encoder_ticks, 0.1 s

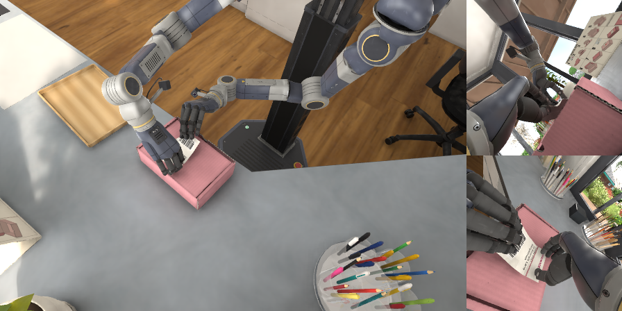R joints 17 62 -53 53 79 -83 -68, 573 -57 842, 0 0 -100, -3 100 0, 35, tips 15 22 124, 21 72 125, 4 72 125, -13 73 122, -28 74 109. L joints -93 22 46 69 -121 -62 78, 492 -77 861, 83 39 -40, -51 25 -82, 0, tips 15 -39 124, 21 -49 125, 4 -49 125, -12 -47 121, -27 -49 109. Torso joints 530. Base. Camera 808 282 1554, -45 -26 -86, -65 75 11
2238,2748,1442,2648,2952,1102,1272,35,15,22,124,21,72,125,4,72,125,-13,73,122,-28,74,109,996,2298,2572,2828,677,1347,2933,0,15,-39,124,21,-49,125,4,-49,125,-12,-47,121,-27,-49,109,530,0,0,2048

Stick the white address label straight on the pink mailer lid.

2237,2747,1442,2644,2951,1103,1269,36,14,21,124,21,72,125,4,72,125,-13,73,122,-28,74,109,1001,2305,2571,2828,675,1352,2928,0,15,-38,124,22,-50,126,3,-50,125,-12,-48,121,-27,-49,109,530,0,0,2048
